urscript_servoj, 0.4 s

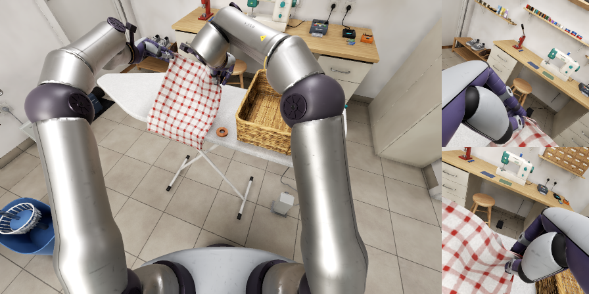R joints -29 48 52 125 -60 -104, 665 8 1047, 24 13 -96, 85 -51 14, 0, tips 16 42 137, 23 56 138, 6 54 138, -12 53 134. L joints -1 44 50 28 30 19, 772 196 1093, 35 -81 -47, -92 -40 1, 0, tips 13 -39 135, 22 -49 136, 6 -53 138, -12 -52 134. Camera 44 -1 1436, 61 0 -79, -1 -100 0
servoj([-0.5088, 0.8356, 0.9124, 2.1745, -1.0440, -1.8184]) # right
rq_move(255) # right
set_thumb([0.016, 0.042, 0.137]) # right
set_index([0.023, 0.056, 0.138]) # right
set_middle([0.006, 0.054, 0.138]) # right
set_ring([-0.012, 0.053, 0.134]) # right
servoj([-0.0187, 0.7621, 0.8786, 0.4880, 0.5223, 0.3370]) # left
rq_move(255) # left
set_thumb([0.013, -0.039, 0.135]) # left
set_index([0.022, -0.049, 0.136]) # left
set_middle([0.006, -0.053, 0.138]) # left
set_ring([-0.012, -0.052, 0.134]) # left

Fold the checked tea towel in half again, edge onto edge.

servoj([-0.5498, 0.8336, 1.0522, 1.9844, -1.0084, -1.6229]) # right
rq_move(254) # right
set_thumb([0.022, 0.085, 0.114]) # right
set_index([0.021, 0.029, 0.124]) # right
set_middle([0.005, 0.042, 0.130]) # right
servoj([0.0572, 0.7928, 0.9211, 0.8153, 0.5164, -0.0914]) # left
set_thumb([0.021, -0.074, 0.118]) # left
set_index([0.020, -0.029, 0.125]) # left
set_middle([0.005, -0.040, 0.131]) # left
set_ring([-0.011, -0.052, 0.134]) # left
